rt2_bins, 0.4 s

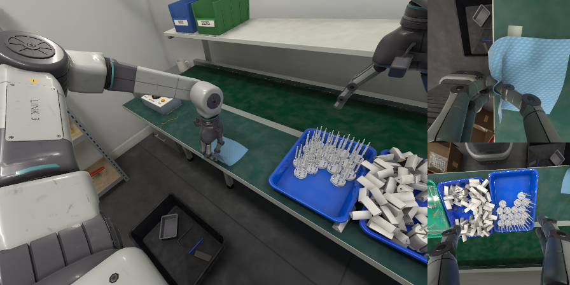R 630 72 276, 0 0 -100, 0 100 0, 126, tips 0 -75 146, 12 74 147, -12 74 147. L 490 460 28, -11 1 -99, 99 -4 -11, 0, tips 0 2 145, 12 -9 145, -12 -6 147. Camera 208 65 551, 43 58 -69, 67 -72 -19

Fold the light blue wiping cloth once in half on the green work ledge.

0 128 128 128 128 128 128 0 128 128 128 128 128 128 128 128 128 142 127 130 131 184 128 255 128 128 128 128 128 128 128 128 128
